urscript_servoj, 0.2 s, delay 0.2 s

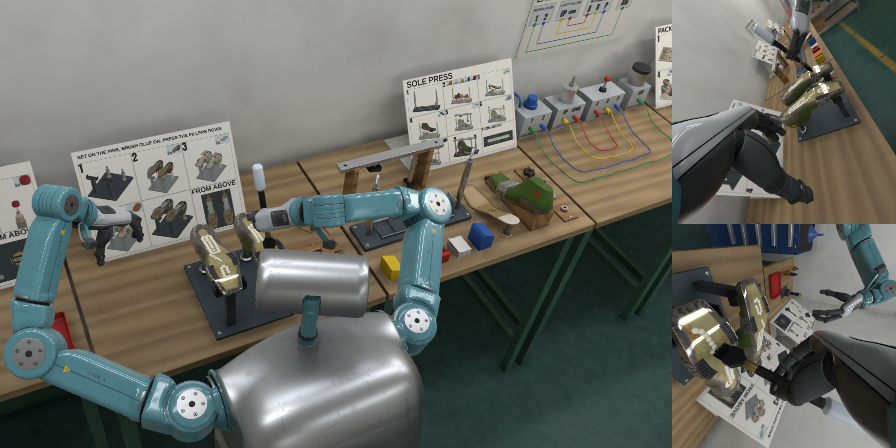R joints 119 40 -68 128 70 -75 -9, 495 -73 288, 79 -15 -59, 13 99 -7, 8, tips 14 34 124, 20 58 125, 4 57 126. L joints 119 53 -66 85 -65 93 157, 515 260 292, 0 0 -100, -42 91 0, 85, tips 15 3 125, 21 -97 125, 4 -97 125. Torso joints 205. Base. Camera -572 400 1433, 60 -38 -70, -45 -89 9
servoj([2.0737, 0.6943, -1.1887, 2.2360, 1.2153, -1.3167, -0.1526]) # right
rq_move(234) # right
set_thumb([0.014, 0.034, 0.124]) # right
set_index([0.020, 0.058, 0.125]) # right
set_middle([0.004, 0.057, 0.126]) # right
servoj([2.0721, 0.9315, -1.1603, 1.4782, -1.1358, 1.6306, 2.7385]) # left
rq_move(29) # left
set_thumb([0.015, 0.003, 0.125]) # left
set_index([0.021, -0.097, 0.125]) # left
set_middle([0.004, -0.097, 0.125]) # left
set_torso([0.205])
set_base([0.000, 0.000, 0.0000])

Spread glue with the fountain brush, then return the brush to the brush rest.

servoj([2.0819, 0.6804, -1.1861, 2.2691, 1.2086, -1.3375, -0.1097]) # right
rq_move(255) # right
set_thumb([0.016, 0.049, 0.119]) # right
set_index([0.021, 0.047, 0.121]) # right
set_middle([0.005, 0.052, 0.124]) # right
set_middle([0.004, -0.098, 0.125]) # left
